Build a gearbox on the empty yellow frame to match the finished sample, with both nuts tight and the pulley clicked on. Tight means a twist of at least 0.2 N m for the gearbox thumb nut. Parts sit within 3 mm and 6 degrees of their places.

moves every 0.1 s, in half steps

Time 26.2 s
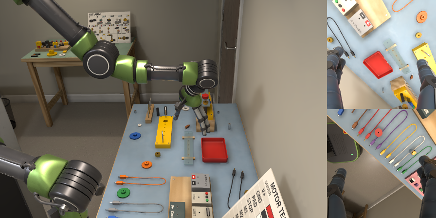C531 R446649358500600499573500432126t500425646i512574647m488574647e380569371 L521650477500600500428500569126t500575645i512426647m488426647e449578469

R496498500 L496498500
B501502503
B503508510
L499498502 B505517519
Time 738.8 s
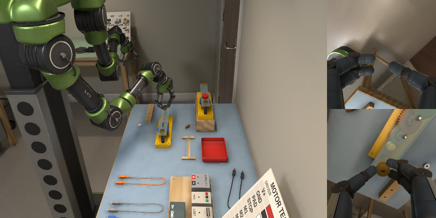C531 R496686575499600500416499446017t500483645i512517647m488518647e438648493 L435675698500600500589500546022t500520630i512481630m488481631e421649608

R499498497500546500500t500507497i500494498m500493498
R499498497500546500500
R499500497500546500500
R498500499498546499500
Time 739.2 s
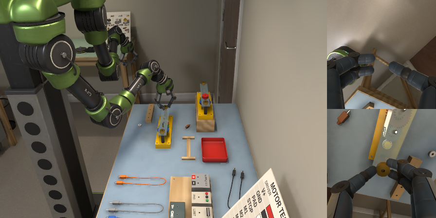C531 R496686575499600501404499471017t500483645i512517647m488518647e438647495 L435675698500600500589500546022t500520630i512481630m488481631e421649608

R498500499498546499500
R498500499500546500500i500493498m500492498
R499500497500546500500t500508497
R499500497500546500500
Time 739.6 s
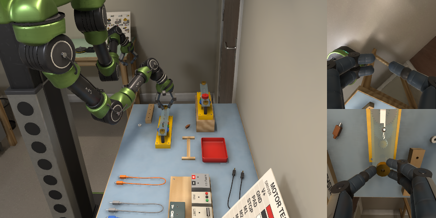C531 R496686574499600501400499498017t500483645i512517647m488518647e438645499 L435675698500600500589500546022t500520630i512481630m488481631e421649608

R499500497500546500500
R500500500500546500500m500492497
R499500497500544500500
R499500497498544499500
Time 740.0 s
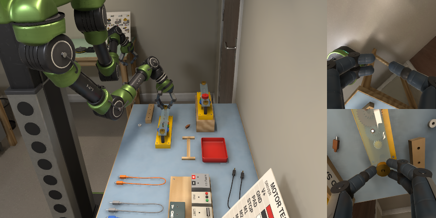C531 R496686574499600501403499525017t500484645i512517647m488517647e440642503 L435675698500600500589500546022t500520630i512481630m488481631e421649608

R499500497498546499500
R499498497498546499500
R499498497500546500500
R498498499500546500500
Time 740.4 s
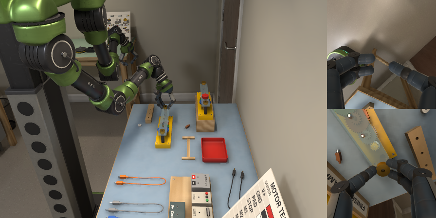C531 R496686574500600501414500551017t500484645i512517647m488518647e441639507 L435675698500600500589500546022t500520630i512481630m488481631e421649608

R498500499500546500500
R498500499500546500500
R498500499500544500500
R499500497500542500500
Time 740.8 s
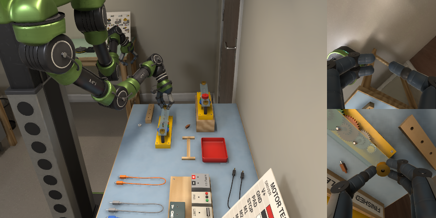C531 R496686574500600501431500572017t500483645i512517647m488517646e444635510 L435675698500600500589500546022t500520630i512481630m488481631e421649608

R499498497500530500500
hold
hold
hold
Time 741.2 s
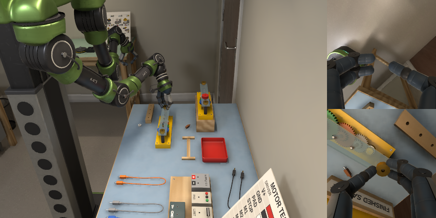C531 R496686574500600501441500581017t500483645i512517647m488517646e445633512 L435675698500600500589500546022t500520630i512481630m488481631e421649608

hold
R500500500500486500500t500504499i500496499m500496499
R500500500500470500500t500499500i500499500m500499500
R500500500500458500500t500498500i500501500m500502500
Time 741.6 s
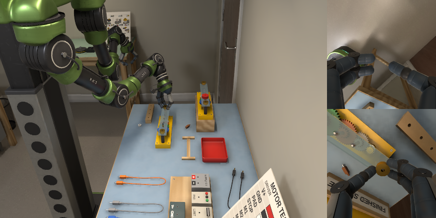C531 R496686574500600501433500574019t500482645i512518647m488518647e444634511 L435675698500600500589500546022t500520630i512481630m488481631e421649608

R500500500500454500500t500497500i500503500m500503500
R501500498500454500500t500497500i500504500m500505500
R499498497500454500500t500496500i500505500m500505500
R499498497500454500500t500496500i500504499
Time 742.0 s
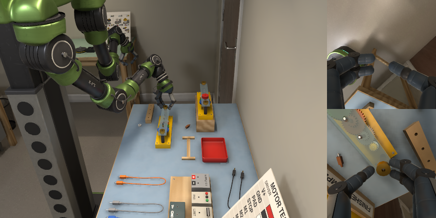C531 R497686574499600500415499553027t500478645i512523647m488522647e442637508 L435675698500600500589500546022t500520630i512481630m488481631e421649608

R498498499501454498500i500502499
R496498498501454498500
R496498498501454498500t500499500
R498498499500454500500
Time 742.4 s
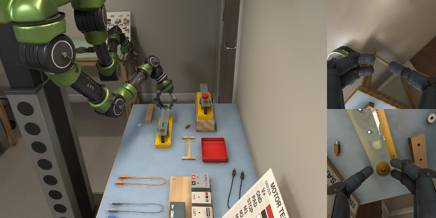C531 R496686574500600500404500528031t500476645i512524646m488524647e440641504 L435675698500600500589500546022t500520630i512481630m488481631e421649608

R498498499502454501500
R499500497502454501500
R498500499502456501500
R498498499500456500500
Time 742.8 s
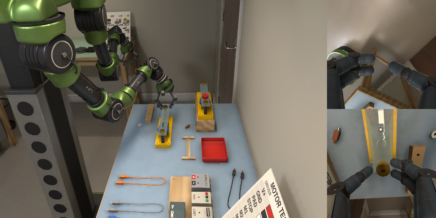C531 R496686575499600500400499500031t500476645i512524646m488524647e439644500 L435675698500600500589500546022t500520630i512481630m488481631e421649608

R498498499500456500500
R498498499501454498500
R498498499501454498500
R498498499502454501500
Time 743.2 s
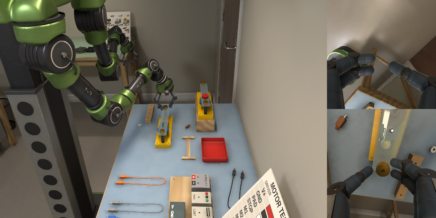C531 R497686575499600500404499473031t500476645i512524646m488524647e438646497 L435675698500600500589500546022t500520630i512481630m488481631e421649608

R498496499502454501500
R499498497502454501500
R499498497500456500500
R499498497500456500500
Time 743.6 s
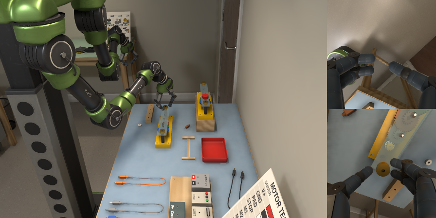C531 R497686575499600500415499448031t500476645i512524646m488524647e438648494 L435675698500600500589500546022t500520630i512481630m488481631e421649608

R498498499501458498500
R498498499503470499500
hold
hold
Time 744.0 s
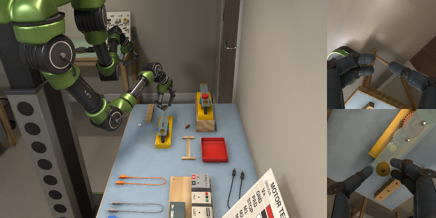C531 R497686575499600500424500435031t500476645i512524646m488524647e438648492 L435675698500600500589500546022t500520630i512481630m488481631e421649608

R499498497500498500500
hold
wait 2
Rt500504500i500496500m500495500
R498500499
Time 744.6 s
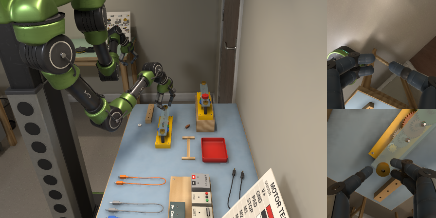C531 R497685575499600500425499434030t500476645i512523646m488523647e438649492 L435675698500600500589500546022t500520630i512481630m488481631e421649608

Rt500504500i500496500m500495500
Rt500504500i500496500m500495500
R498498499t500504501i500496501m500499500
Rt500504500i500496500m500500499
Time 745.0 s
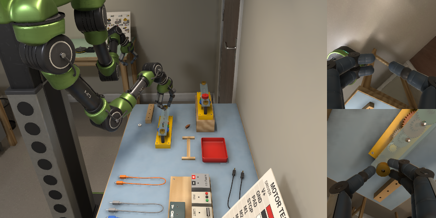C531 R496686575499600500425499434020t500482646i512518647m488519647e438648492 L435675698500600500589500546022t500520630i512481630m488481631e421649608

Rt500505500i500499500
Rt500502499i500498499m500496499
Rt500505498i500495498m500493499
Rt500507497i500492498m500490498
Rt500508497i500492498
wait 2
R499498497500516500500
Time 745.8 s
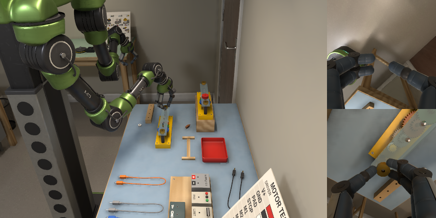C531 R497686575499600500424499434017t500484645i512517647m488518647e438648492 L435675698500600500589500546022t500520630i512481630m488481631e421649608

R499498497500532500500
R499498497500542500500
R498498499500544500500
R498498499500546500500
